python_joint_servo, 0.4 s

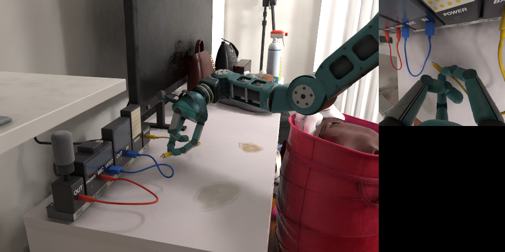R joints 61 36 58 76 -89 94, 487 -344 51, 52 26 -81, -72 -37 -58, 14, tips 0 28 103, 7 4 148, -8 5 149. Torso joints 617. Base. Camera 688 456 405, -28 -90 -33, -96 30 0
arm.servo_j([1.071, 0.622, 1.017, 1.321, -1.557, 1.644])
arm.gripper.move(0.014)
arm.move_thumb(0.000, 0.028, 0.103)
arm.move_index(0.007, 0.004, 0.148)
arm.move_middle(-0.008, 0.005, 0.149)
torso.move(0.617)
base.move(0.000, 0.000, 0.000)

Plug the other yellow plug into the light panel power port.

arm.servo_j([1.068, 0.583, 1.089, 1.314, -1.496, 1.694])
arm.gripper.move(0.001)
arm.move_index(-0.002, -0.001, 0.142)
arm.move_middle(-0.001, 0.000, 0.145)
